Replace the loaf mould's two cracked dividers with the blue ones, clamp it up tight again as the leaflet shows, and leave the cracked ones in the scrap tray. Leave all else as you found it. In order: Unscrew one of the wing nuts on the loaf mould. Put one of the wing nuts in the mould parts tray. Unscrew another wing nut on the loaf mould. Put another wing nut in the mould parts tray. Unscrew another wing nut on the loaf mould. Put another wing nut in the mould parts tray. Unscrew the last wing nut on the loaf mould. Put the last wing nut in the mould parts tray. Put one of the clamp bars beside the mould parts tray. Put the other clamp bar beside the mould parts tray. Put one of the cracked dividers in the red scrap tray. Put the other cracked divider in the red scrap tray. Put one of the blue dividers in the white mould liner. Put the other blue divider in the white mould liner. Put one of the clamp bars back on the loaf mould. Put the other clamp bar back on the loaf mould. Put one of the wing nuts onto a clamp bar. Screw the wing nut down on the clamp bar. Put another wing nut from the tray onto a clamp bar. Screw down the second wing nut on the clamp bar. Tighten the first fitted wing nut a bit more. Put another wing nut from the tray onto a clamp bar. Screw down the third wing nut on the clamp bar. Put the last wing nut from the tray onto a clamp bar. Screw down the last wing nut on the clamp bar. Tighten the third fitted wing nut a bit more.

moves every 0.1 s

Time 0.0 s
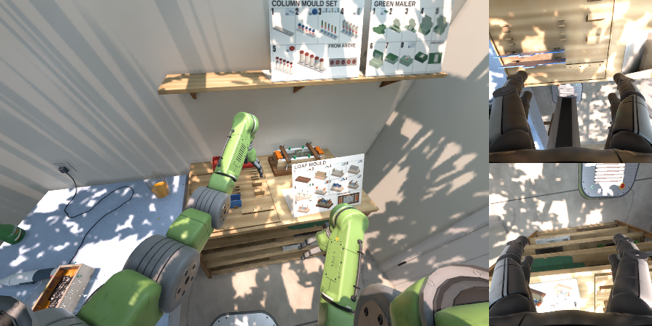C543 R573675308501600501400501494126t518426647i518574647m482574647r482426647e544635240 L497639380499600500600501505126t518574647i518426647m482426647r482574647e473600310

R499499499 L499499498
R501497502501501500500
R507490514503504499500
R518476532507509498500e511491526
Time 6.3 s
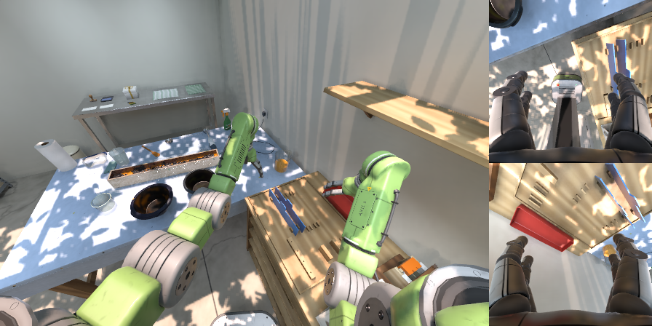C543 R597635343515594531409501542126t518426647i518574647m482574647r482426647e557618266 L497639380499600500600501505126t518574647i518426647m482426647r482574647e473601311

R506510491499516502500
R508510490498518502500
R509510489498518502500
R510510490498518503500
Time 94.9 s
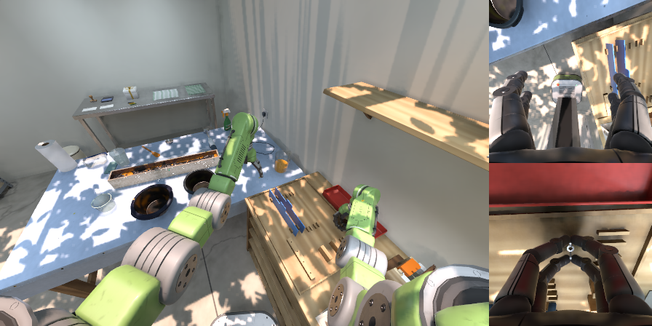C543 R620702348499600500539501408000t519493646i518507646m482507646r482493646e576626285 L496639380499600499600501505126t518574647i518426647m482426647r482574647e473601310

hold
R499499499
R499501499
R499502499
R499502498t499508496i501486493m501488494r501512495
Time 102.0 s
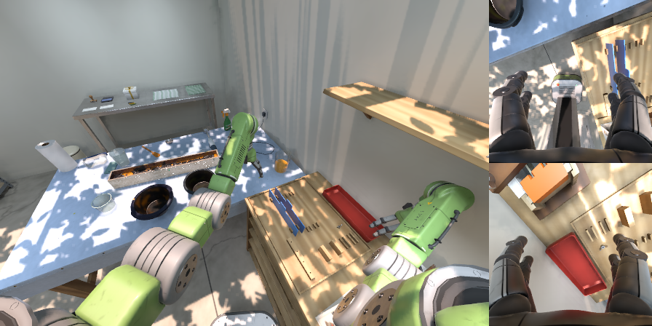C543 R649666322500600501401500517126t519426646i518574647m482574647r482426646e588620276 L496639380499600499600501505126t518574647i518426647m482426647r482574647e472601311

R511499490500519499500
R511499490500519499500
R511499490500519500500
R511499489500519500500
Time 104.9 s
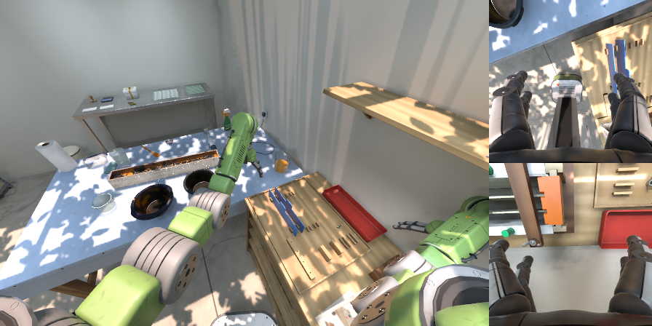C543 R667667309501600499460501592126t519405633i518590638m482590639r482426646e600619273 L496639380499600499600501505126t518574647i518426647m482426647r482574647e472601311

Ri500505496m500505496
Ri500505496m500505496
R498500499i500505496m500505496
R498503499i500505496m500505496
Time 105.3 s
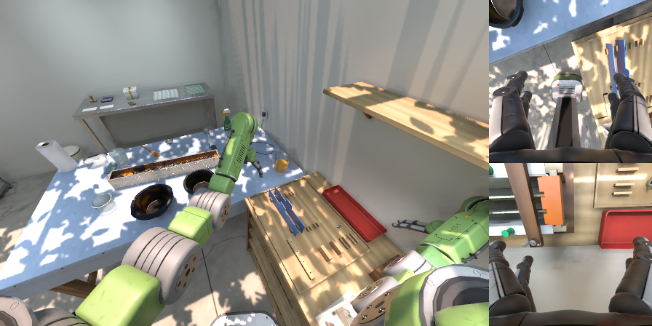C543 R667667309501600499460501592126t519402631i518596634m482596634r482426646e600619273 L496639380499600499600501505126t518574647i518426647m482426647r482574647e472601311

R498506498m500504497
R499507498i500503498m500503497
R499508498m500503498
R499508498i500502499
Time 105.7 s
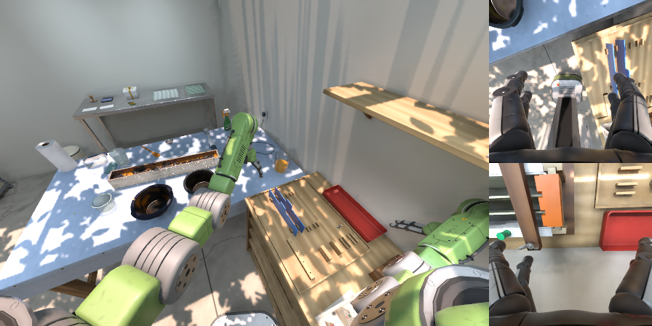C543 R667671309501600499460501592126t519402631i518602630m482601630r482426646e600620273 L496639380499600499600501505126t518574647i518426647m482426647r482574647e472601311

R498507498i500502498m500501499
R498504499m500501499
R496501502i500502498m500502498
R493500505i500502498m500501499
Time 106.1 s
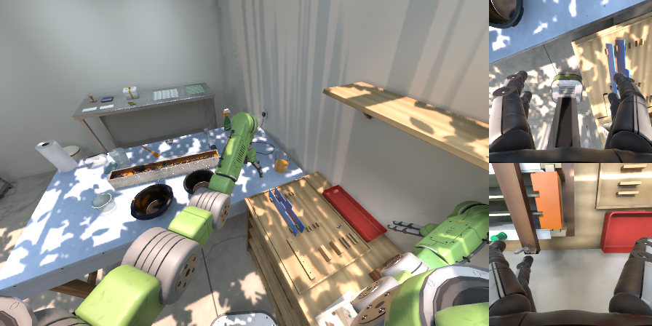C543 R667673309501600499460501592126t519402631i518601631m482603628r482426646e599621273 L496639380499600499600501505126t518574647i518426647m482426647r482574647e472601311

R490499505i500502498
R489499503i500502498
R488498500i500502498
R488498498i500502498
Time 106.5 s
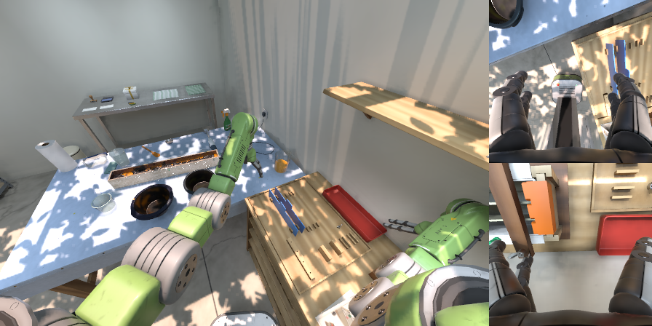C543 R663673311501600499460501592126t519402631i518601631m482603628r482426646e596623273 L496639380499600499600501505126t518574647i518426647m482426647r482574647e472601311

R488499495
R489499493
R491499490i500502498
R493498488i500502498
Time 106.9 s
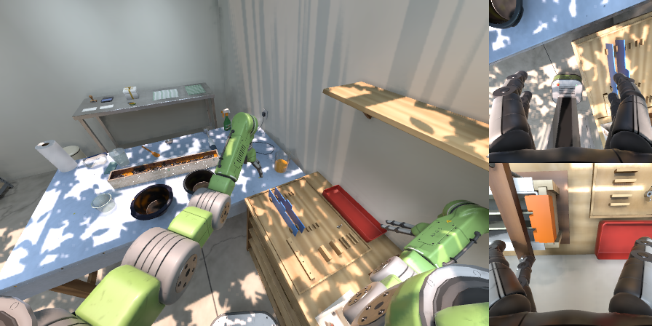C543 R659673309501600500459501591126t519402631i518600631m482603628r482428647e593625271 L496639380499600499600501505126t518574647i518426647m482426647r482574647e472601310

R496499487
R500499488i500502498
R503499488i500502498
R506499489i500502498
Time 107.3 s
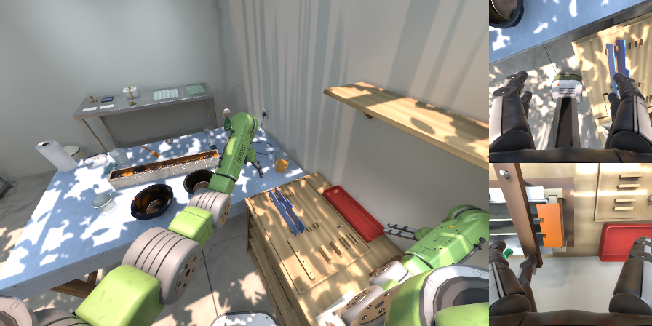C543 R659673305501600500460501591126t519402631i518599632m482603628r482431648e593626269 L496639380499600499600501505126t518574647i518426647m482426647r482574647e473601311

R508499491i500502498
R509498494i500502498
R509498497i500502498
R510498499i500502498
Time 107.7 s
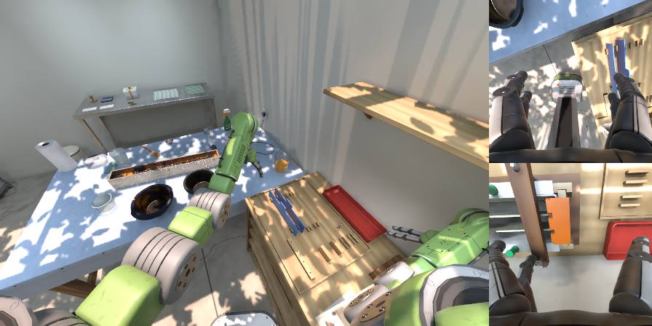C543 R663673303500600499460501592126t519402631i518597634m482603628r482431648e595625268 L496639380499600499600501505126t518574647i518426647m482426647r482574647e473601311

R511498502i500502498
R509498505i500502498
R507498508i500502498
R503499509i500502498
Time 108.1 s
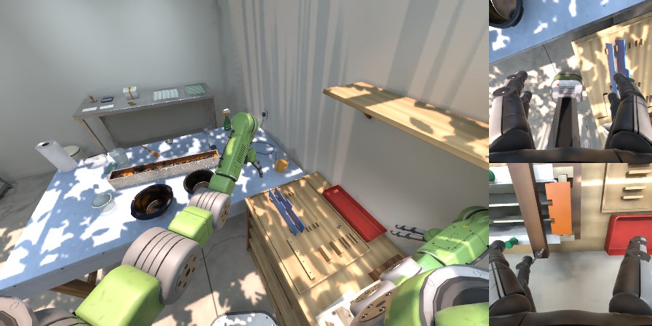C543 R667673305500600499461501592126t519402631i518595636m482603628r482424646e598622270 L496639380499600500600501505126t518574647i518426647m482426647r482574647e472601311

R500498510i500502498
R498499509i500502498r500502501
R498498506i500502498r500502501
Ri500502498r500502501
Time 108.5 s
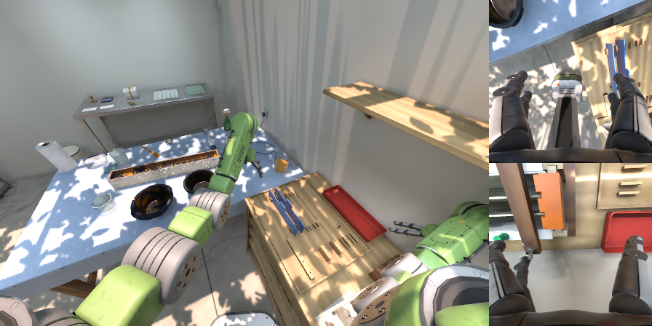C543 R667673308501600499460501592126t519402631i518592638m482603628r482421645e599621272 L496639380499600499600501505126t518574647i518426647m482426647r482574647e472601311

Ri500502498r500502501
Ri500502498r500502501
R498499499i500507495r500502501
R494500502r500501501
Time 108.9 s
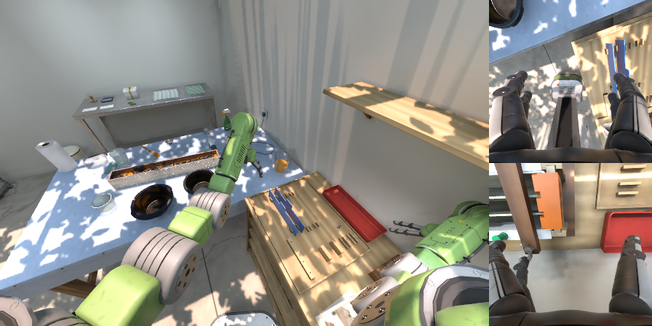C543 R667673309501600499460501592126t519402631i518592638m482603628r482420644e599621272 L496639380499600499600501505126t518574647i518426647m482426647r482574647e472601311

R491500505
R488500505i500507494
R486499503i500507494
R485499499i500507494
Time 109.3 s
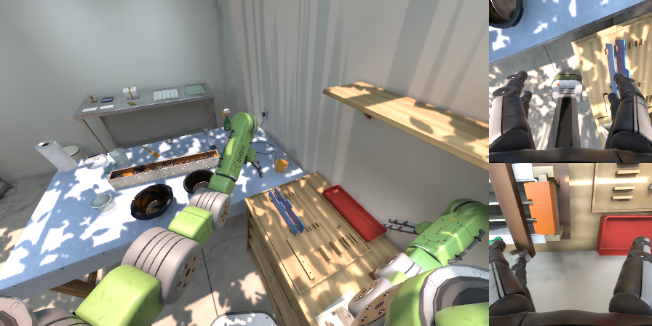C543 R662673311501600499460501591126t519402631i518599632m482603628r482415642e596623273 L496639380499600499600501505126t518574647i518426647m482426647r482574647e472601311

R485500495i500506494
R488500492i500503497r500506503
R492499489r500503501
R497499487i500503497
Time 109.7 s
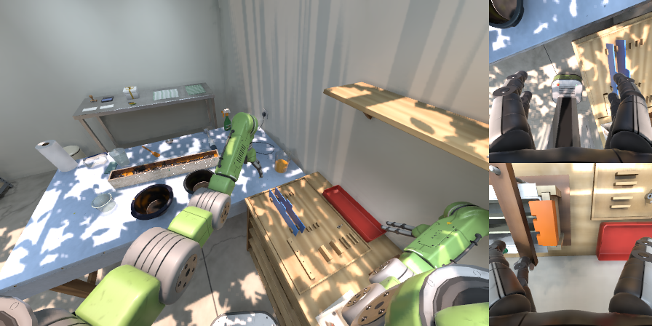C543 R659673307501600499460501592126t519402631i518601631m482603628r482421645e593626270 L496639380499600499600501505126t518574647i518426647m482426647r482574647e473601311

R501499487
R504499488r500499500
R507498490
R509498493
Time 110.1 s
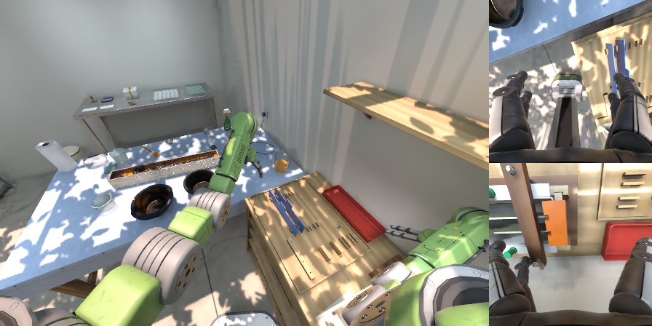C543 R661673303501600500460501592126t519402631i518601630m482603628r482422645e593626269 L496639380499600499600501505126t518574647i518426647m482426647r482574647e472601311

R511498496
R511499500r500499500
R511499504
R507499508
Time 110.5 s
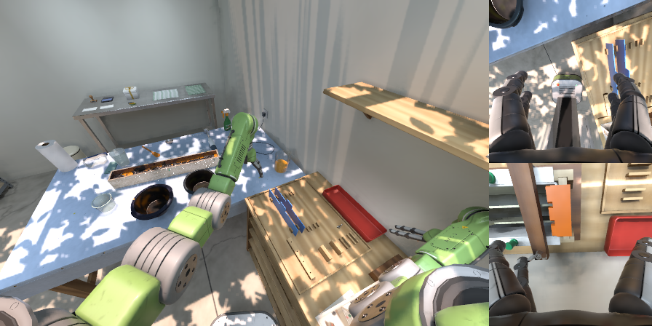C543 R666673304500600499460501592126t519402631i518601630m482603628r482418644e597623270 L496639380499600500600501505126t518574647i518426647m482426647r482574647e472601311

R503498511r500502501
R499498511
R496499510
R492498508
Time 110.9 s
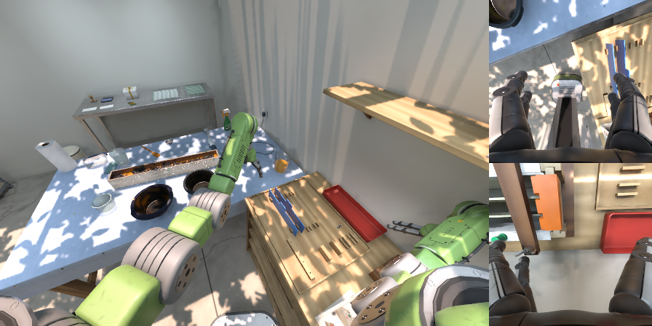C543 R666673309501600499460501592126t519402631i518602630m482603628r482420645e599621272 L496639380499600499600501505126t518574647i518426647m482426647r482574647e472601311

R490498506r500499500
R488499502
R488499499
R487499495r500501500
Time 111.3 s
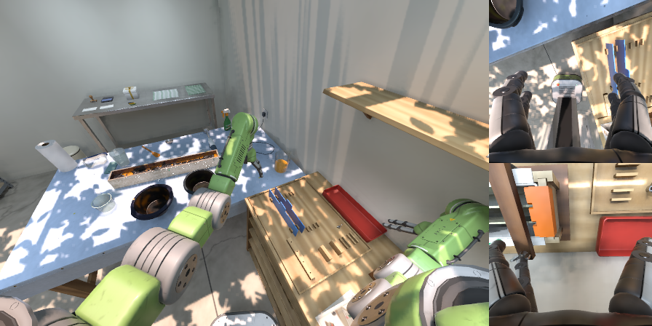C543 R662673310501600499460501592126t519402631i518602630m482603628r482416643e596623272 L496639380499600499600501505126t518574647i518426647m482426647r482574647e472601311

R488499493
R490499490r500503501
R495499488r500501501
R500499487
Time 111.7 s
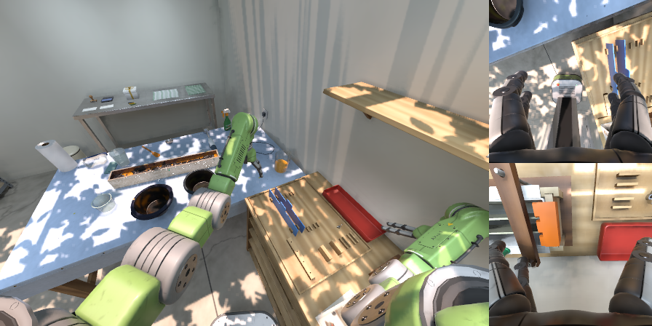C543 R659673306501600500460501592126t519402631i518602630m482603628r482418644e593626270 L496639380499600499600501505126t518574647i518426647m482426647r482574647e473601311

R503499488
R507499489
R509498492
R511498496
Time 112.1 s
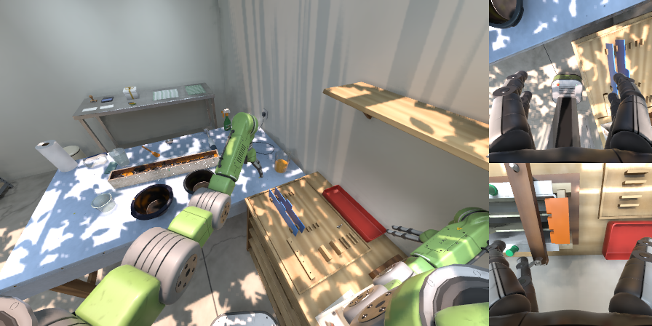C543 R662673303500600500460501592126t519402631i518602630m482603628r482418644e594625269 L496639380499600499600501505126t518574647i518426647m482426647r482574647e472601311

R511499499
R509498503
R507498507
R504498510
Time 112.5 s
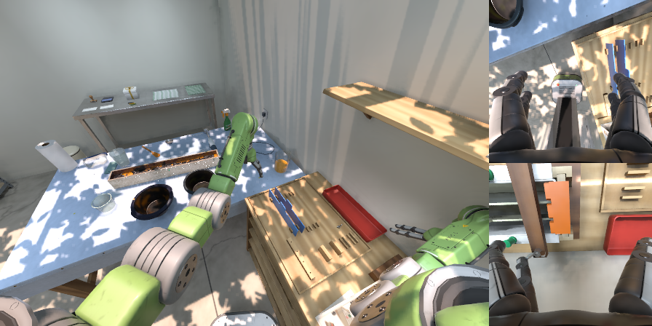C543 R667673305500600499460501592126t519402631i518602630m482603628r482417644e598622270 L496639380499600499600501505126t518574647i518426647m482426647r482574647e472601311

R501499511
R497499510
R494498509
R490498507
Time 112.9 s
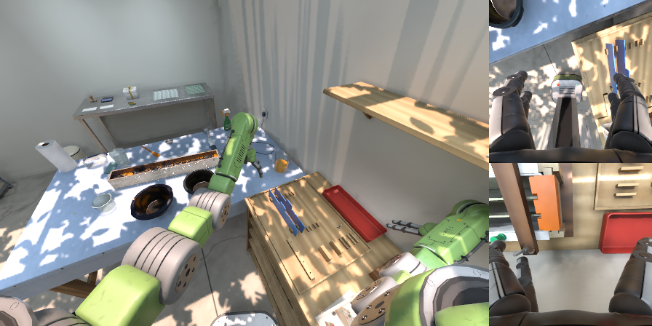C543 R665673310501600499460501592126t519402631i518602630m482603628r482418644e599621272 L496639380499600499600501505126t518574647i518426647m482426647r482574647e472601311

R488498504
R487499500
R487499496
R489499493
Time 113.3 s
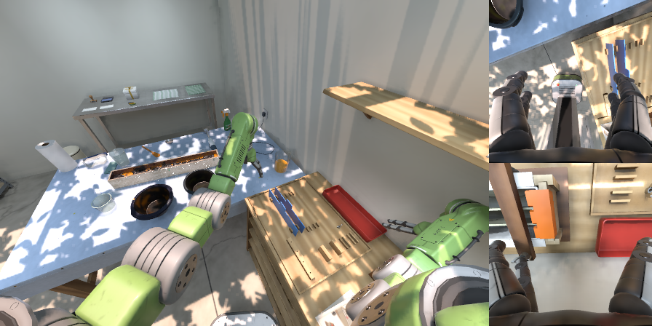C543 R661673310501600499460501592126t519402631i518602630m482603628r482416643e595624272 L496639380499600499600501505126t518574647i518426647m482426647r482574647e472601311

R490499491
R494499489r500501501
R498499487
R502499487
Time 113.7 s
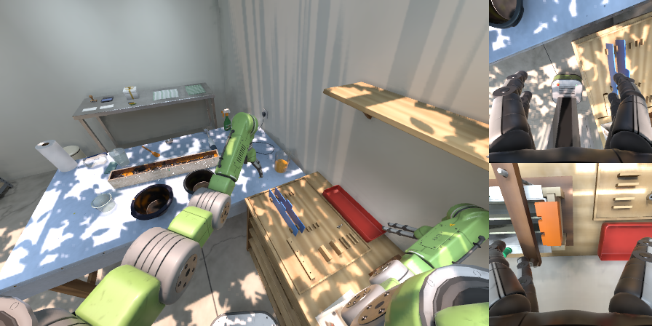C543 R659673306501600500460501592126t519402631i518602630m482603628r482419645e593626270 L496639380499600499600501505126t518574647i518426647m482426647r482574647e472601311

R505499488
R508499491
R510498494
R510499499
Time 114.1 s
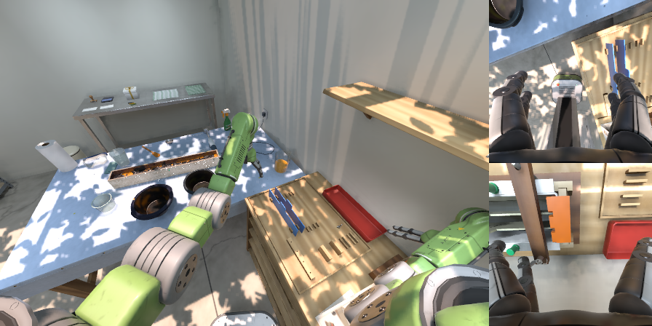C543 R663673303500600500460501592126t519402631i518602630m482603628r482419645e595625269 L496639380499600499600501505126t518574647i518426647m482426647r482574647e472601311

R510498503
R508498506
R506498509
R502499510
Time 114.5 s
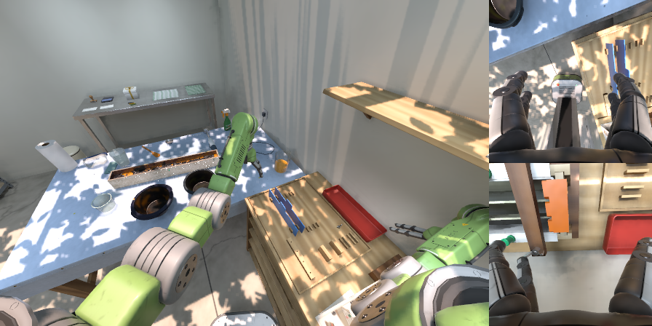C543 R667673306500600499460501592126t519402631i518602630m482603628r482418645e599622271 L496639380499600499600501505126t518574647i518426647m482426647r482574647e472601311

R498499510r500499500
R494499509r500499500
R491498508
R489498505
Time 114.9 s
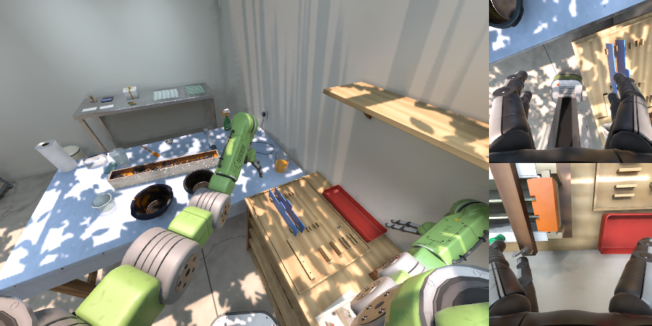C543 R665673310501600499460501592126t519402631i518602630m482603628r482419645e598622273 L496639380499600499600501505126t518574647i518426647m482426647r482574647e472601311

R487498501
R487499497
R488499494
R489500491
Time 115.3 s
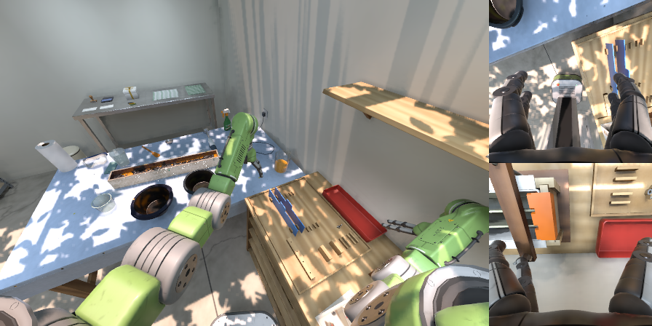C543 R660673309501600499460501592126t519402631i518602629m482603628r482417644e594624272 L496639380499600499600501505126t518574647i518426647m482426647r482574647e472601311

R491499490
R495499492
hold
hold
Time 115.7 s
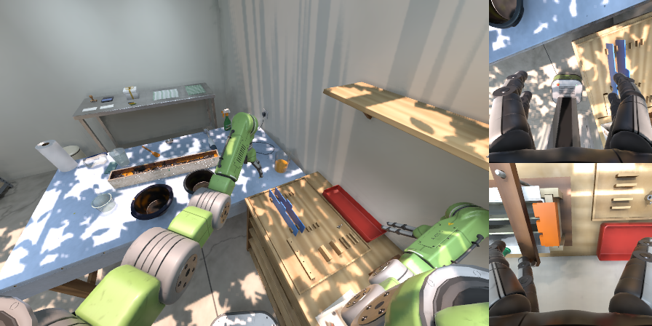C543 R659673307501600500460501592126t519402631i518602629m482603628r482419645e593626270 L496639380499600499600501505126t518574647i518426647m482426647r482574647e473601311

hold
hold
Re500493500
Re499488500
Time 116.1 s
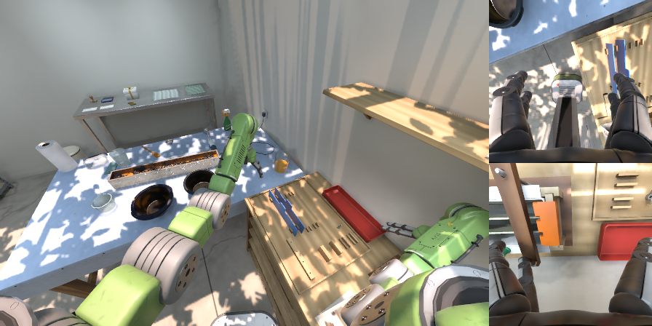C543 R659674307501600499460501592126t519402631i518602629m482603628r482420645e592627270 L496640380499600499600501505126t518574647i518426647m482426647r482574647e472602311

Re499485500 Le501500501
Re499486500
Re499486500
Re500481500 Le501498501
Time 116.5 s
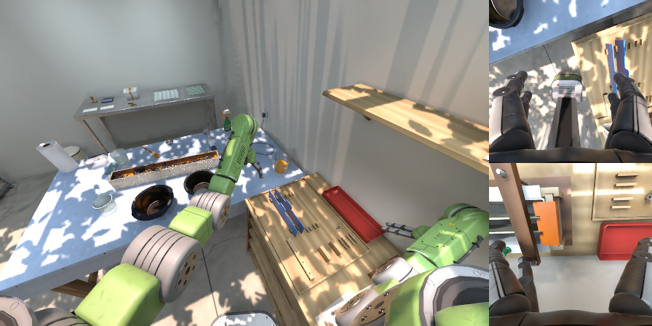C543 R659675307501600499460501592126t519402631i518602629m482603628r482420645e592622269 L496641380499600499600501505126t518574647i518426647m482426647r482574647e472603311

Re499485500
hold
hold
hold
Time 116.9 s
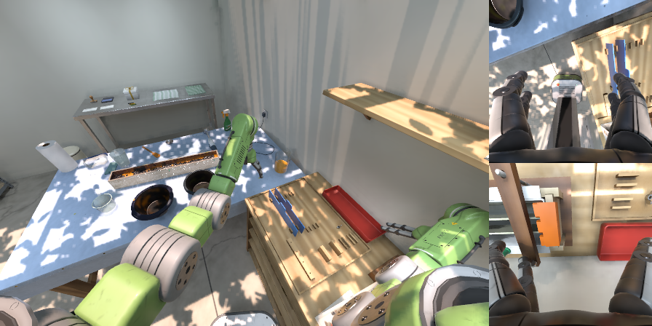C543 R659674307501600499460501592126t519402631i518603629m482603628r482420645e591616269 L496640380499600499600501505126t518574647i518426647m482426647r482574647e472602311

hold
R500500496e502505500 Le501503502
R501500493
R503500492
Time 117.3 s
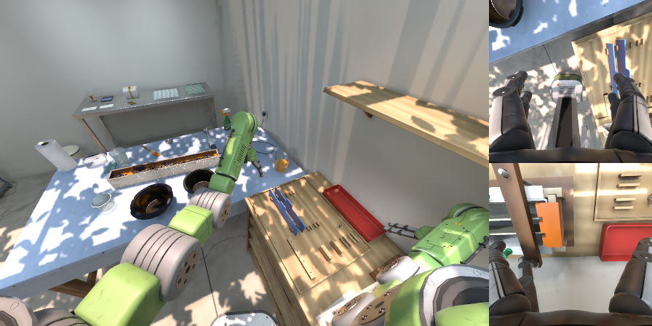C543 R659672305501600500460501592126t519402631i518603629m482603628r482420645e591616269 L496638380499600499600501505126t518574647i518426647m482426647r482574647e472601311

R506498493
R506500495
R507499497
R507499499
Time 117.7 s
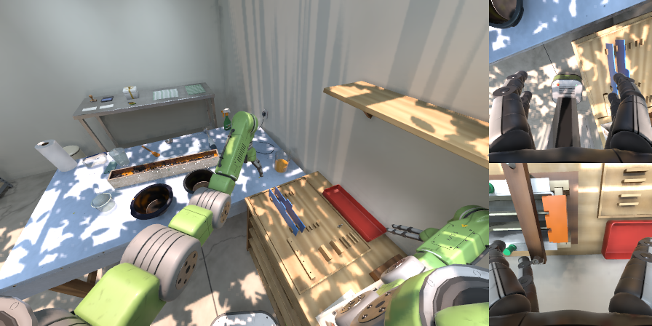C543 R663672304501600499460501592126t519402631i518603629m482603628r482420645e594615269 L496638380499600499600501505126t518574647i518426647m482426647r482574647e472601311

R507498501
R507499504
R507498506
R505499507
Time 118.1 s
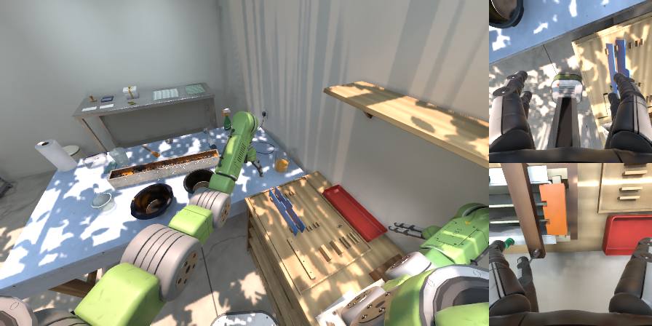C543 R666672306501600499461501592126t519402631i518603629m482603628r482418644e597613270 L496638380499600499600501505126t518574647i518426647m482426647r482574647e473601311

R503499507
R500499508
R498499508
R497499505
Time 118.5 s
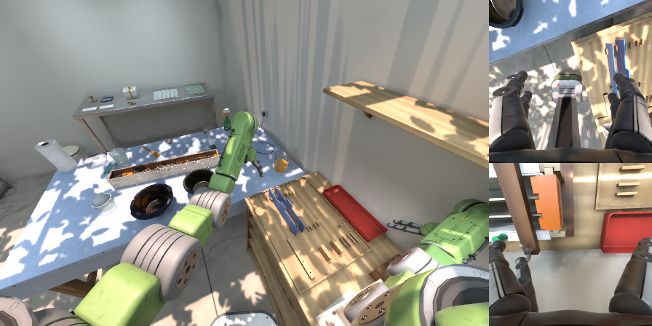C543 R666672309501600499461501592126t519402631i518603629m482603628r482416643e598612272 L496638380499600499600501505126t518574647i518426647m482426647r482574647e472601311

hold
hold
Rr500501501
hold
R499497499
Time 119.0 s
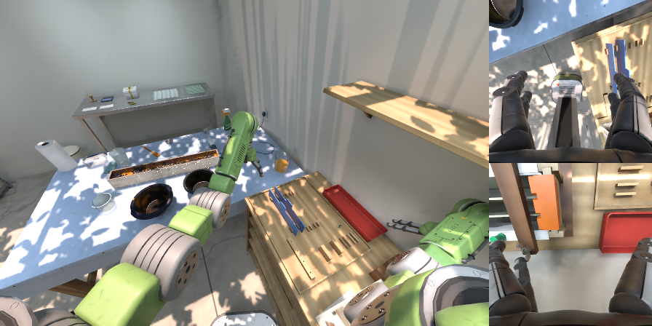C543 R666672310501600499460501592126t519402631i518603629m482603628r482415643e598612273 L496638380499600499600501505126t518574647i518426647m482426647r482574647e472601311

R499493498r500501501
R499489497
R499487496
R499489496
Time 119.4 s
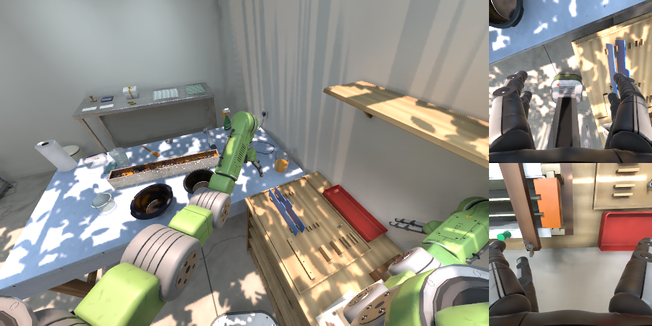C543 R666668309501600500460501592126t519402631i518603629m482603628r482418644e598611272 L496638380499600499600501505126t518574647i518426647m482426647r482574647e472601311

R500491497
hold
hold
hold
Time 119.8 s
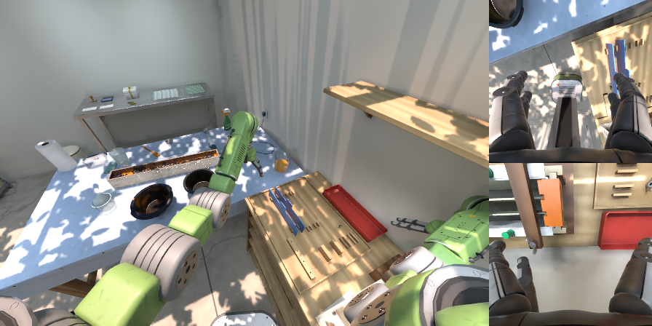C543 R666667309501600499460501592126t519402631i518603629m482603628r482418645e598610272 L496638380499600499600501505126t518574647i518426647m482426647r482574647e472601311

R502499491500498500500t500529515i500466517m500465518r500513502
R505499483500496500500t500535515i500460517m500459518r500519502
R509499476500494500500t500531512i500464514m500464514r500518501
R511498472500493500500i500482503m500480504r500509499
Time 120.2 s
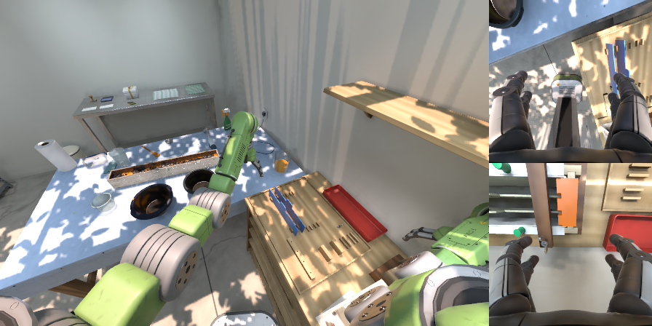C543 R670667302501600499454501589114t519436646i518565646m482565646r482438647e599610269 L496638380499600499600501505126t518574647i518426647m482426647r482574647e472601311

R511498473501492500500t500505501i500487501m500485501r500508499
R510499476500491500500t500503500i500488500m500487500r500511499
R507500481500491499500i500488500m500488500r500511500
R505500486500492499500t500503500i500488500m500488500r500512500
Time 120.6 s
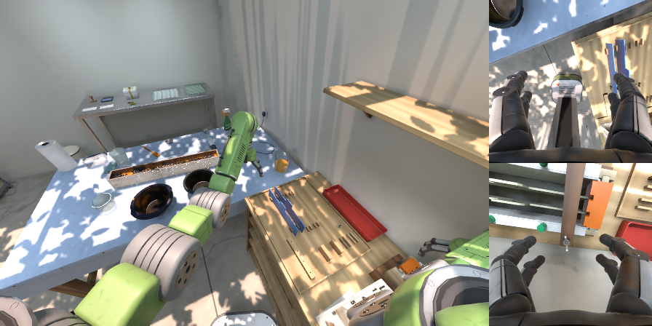C543 R674667293501600500443500582095t519440647i518551647m482550646r482449646e601609265 L496638380499600499600501505126t518574647i518426647m482426647r482574647e472601311

R502503492500494500500t500506500i500488500m500487500r500513500
R500506496500495500500t500510500i500488500m500488500r500512500
R499510498t500512500i500488500m500488500r500512500
R499511498t500512500i500488500m500488500r500512500
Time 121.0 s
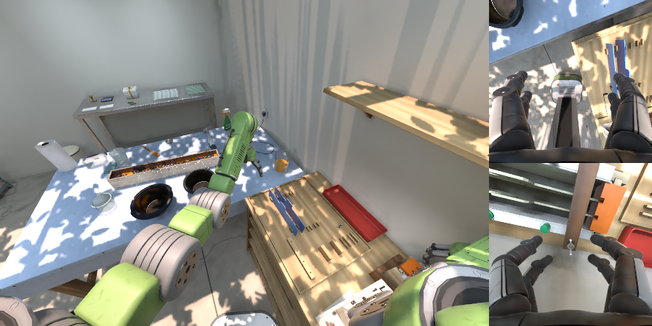C543 R675670292501600500439500579070t519451647i518537647m482535647r482463647e602610264 L496638380499600499600501505126t518574647i518426647m482426647r482574647e472601311

R499507499t500511500i500488500m500488500r500512500
Rt500510500i500488500m500488500r500512500
Rt500511500i500489500m500495500r500511500
Rt500512500i500495500m500495500r500505500
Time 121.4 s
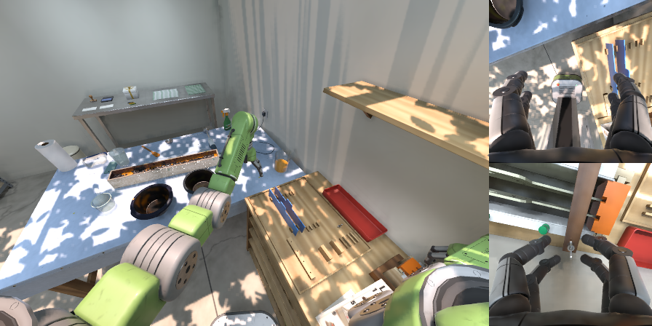C543 R674672292501600500439500579043t519465647i518524647m482524647r482477647e602611264 L496638380499600499600501505126t518574647i518426647m482426647r482574647e472601311

Rt500512500i500496500m500497500r500504500
Rt500512500
Rt500506498i500488497m500489497r500512497
Rt500501500i500499500m500499500r500501500
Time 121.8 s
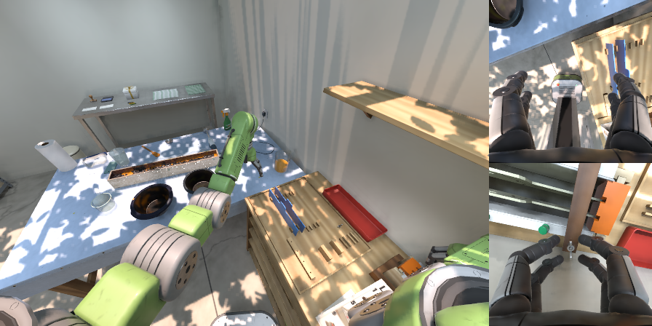C543 R675672292501600500439500579024t519477646i518517646m482518645r482483645e602611264 L496638380499600499600501505126t518574647i518426647m482426647r482574647e472601311

Rt500504500i500496500m500495500r500504500
Rt500510500i500498501r500502501
Rt500512501m500497501
Rt500505500i500496500m500496500r500504500
